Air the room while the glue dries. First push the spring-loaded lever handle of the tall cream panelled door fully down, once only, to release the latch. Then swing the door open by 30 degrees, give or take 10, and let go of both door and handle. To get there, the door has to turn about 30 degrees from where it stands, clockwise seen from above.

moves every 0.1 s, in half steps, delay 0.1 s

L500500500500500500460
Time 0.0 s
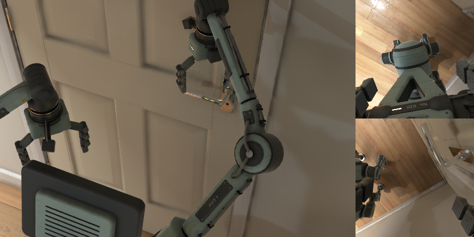C549 R520760506500600500592500540116e545737435 L435760447500600500592500540116e366736412

R512500491 L511506511502498495460e500496494
R530502477e517502472 L527514530507496486460e501492491
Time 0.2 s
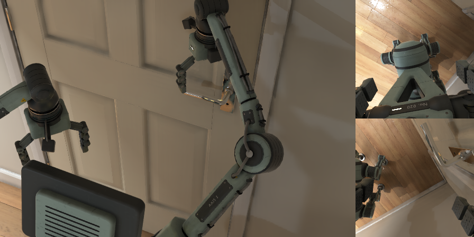C549 R520760506500600500592500540116e545737435 L435760447501600500591499540116e366736412

R547504462e525500454 L547522552511492478500e500504504
R557502454e528502446 L562528570516490470500e495518521
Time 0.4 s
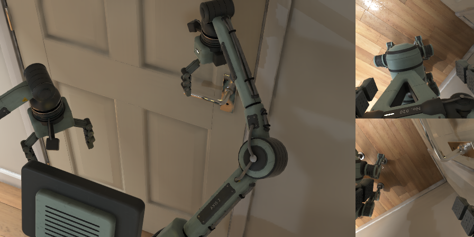C549 R524760503500600500592500540116e547738433 L439762451507600503590492542112e366735411

R564502449e526504440 L570534580518488463460e490528528
R568504445e522502435 L571534582519488462468e487540537
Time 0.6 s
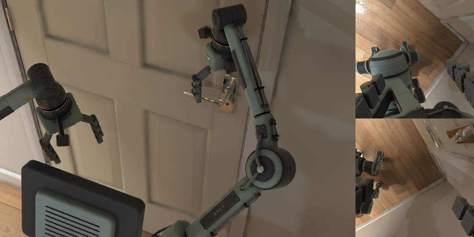C549 R531760498500600500592500540116e551738426 L446766460518598510587479545089e367737413

R571502441e518502432 L571532582519488462500
R571502441e512500433 L571532582519488460500
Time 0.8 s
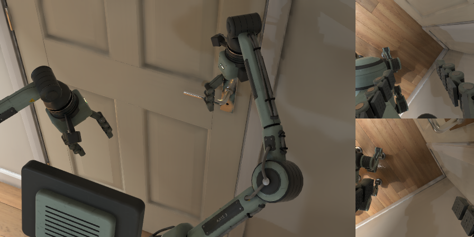C549 R541761490499600501592500540116e555739415 L456770471534592519579461547064e365743420

R570504444e507500437 L571532582519490460500
R565502448e504500445 L572532583517490461500
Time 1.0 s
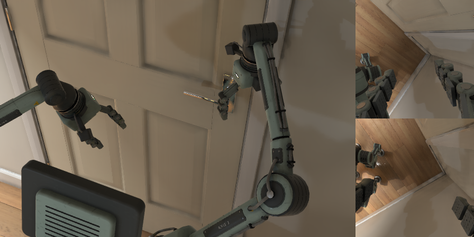C549 R547761485499600501592501540116e556739411 L462773477543587525572450548064e365745421

R559502453e500500452 L574532583517488461500
R551502460e498500462 L571530582519488460500
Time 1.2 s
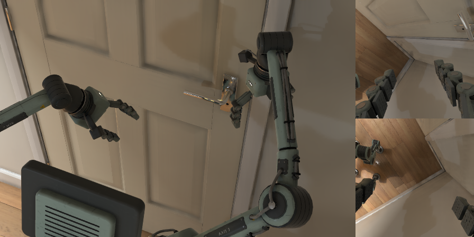C549 R554762479499600501592501540116e556740405 L470777487554578531563438547064e365750426

R533500474e497498475 L571530582519490460500
L572528583516490459500
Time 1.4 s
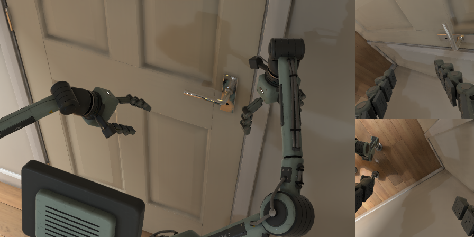C549 R559762475499600501592501540116e556740400 L478780496563567539551427545064e366755429

R502500499 L569528580514488460500
L564526576515488462500
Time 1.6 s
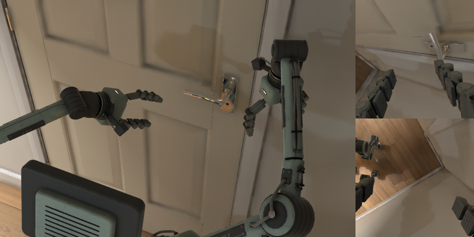C549 R559762475500600500592500540116e556740399 L486783505570555544538418543064e369760434

L555520562513492467500
L541514548509494475500
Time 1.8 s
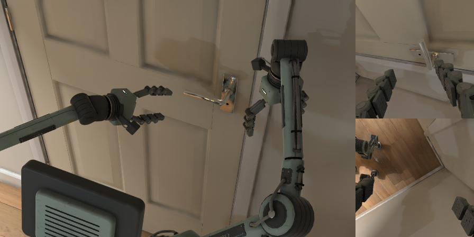C549 R560762475500600500592500540116e556740399 L493786513575543550525412540064e373764438

L525508531506496483500
hold
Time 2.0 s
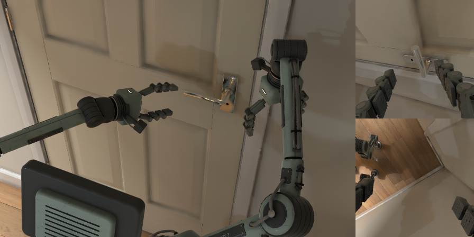C549 R559762475500600500592500540116e556740399 L497788517578536552517409538064e376768440

hold
hold
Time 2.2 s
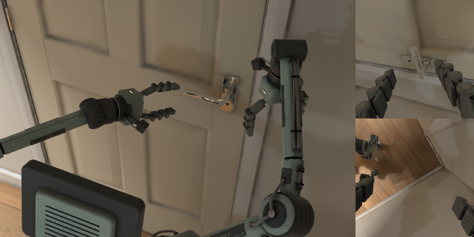C549 R559762475500600500592500540116e556740399 L497788518578534552515408537064e377769441

L506502504
L530512520501498502500
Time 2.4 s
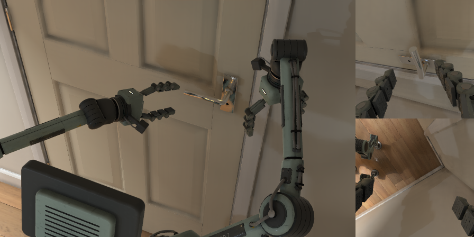C549 R559762475500600500592500540116e556740399 L497787518578534553515408537064e377769441

L554522539501496502478
L565528545501496502500
